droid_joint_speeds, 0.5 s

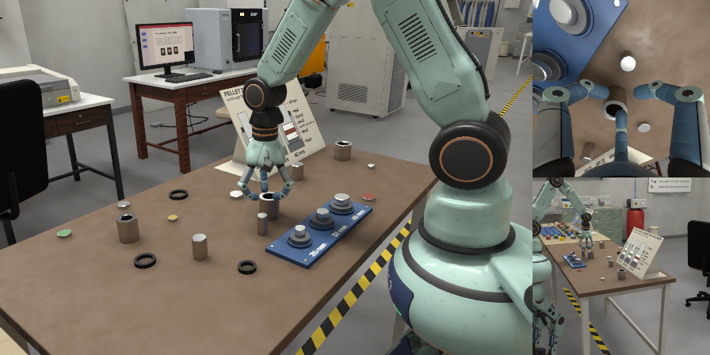R joints 29 19 121 7 34 -11, 342 -200 80, -1 1 -100, 92 -40 -1, 39, tips 0 -27 133, 24 14 133, -24 14 133. Torso joints 282. Base. Camera 311 693 511, 3 -92 -39, -100 -3 0

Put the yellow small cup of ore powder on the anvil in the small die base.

[-0.18, 0.40, -0.76, -0.08, 0.35, 0.26, 0.73, 0.000, 0.000, 0.000, 0.000, 0.000, 0.000, 0.000, 0.000, 0.000, 0.000, 0.000, 0.000, 0.000]
